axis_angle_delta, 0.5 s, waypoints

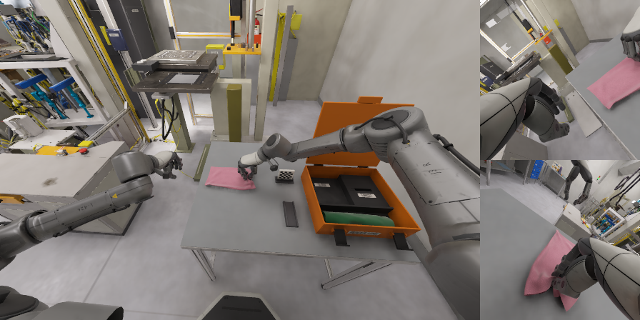R 632 7 851, 1 4 -100, 9 99 4, 0, tips 16 38 134, 24 52 135, 7 53 135, -11 51 132. L 570 305 938, 17 -1 -98, -98 7 -18, 27, tips 15 -29 134, 25 -72 135, 6 -72 135, -11 -72 132. Base. Camera 138 6 1449, 71 4 -70, 6 -100 0

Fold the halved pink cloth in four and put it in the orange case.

right position: 0.2 0.6 3.9; rotation: -0.26 0.96 -0.07 0.1; thumb: 0.1 1.6 -0.6; index: -0.2 -1.0 -0.4; middle: -0.1 -0.5 -0.3; ring: 0.0 0.0 0.0
left position: 0.0 -0.1 0.0; gripper: 2.8; thumb: 0.0 0.0 0.0; index: 0.0 0.0 0.0; middle: 0.0 0.0 0.0; ring: 0.0 0.1 0.0
